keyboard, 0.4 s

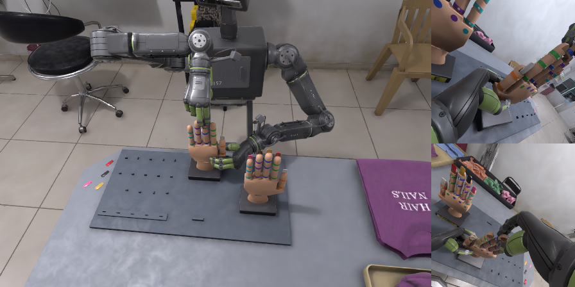R -56 593 622, -2 100 -8, -10 -8 -99, 9, tips 15 34 123, 23 56 124, 7 61 126, -10 43 56, -22 42 51. L -36 768 619, -98 15 11, 11 1 99, 22, tips 15 -29 124, 23 -66 126, 7 -66 125, -11 -43 56, -22 -41 51. Base. Camera 871, -3 75 66, 100 4 0

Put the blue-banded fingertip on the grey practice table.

R> r15 s1 x9 thumb 0 -3 1 index 0 1 0 middle -1 1 0 L> x15
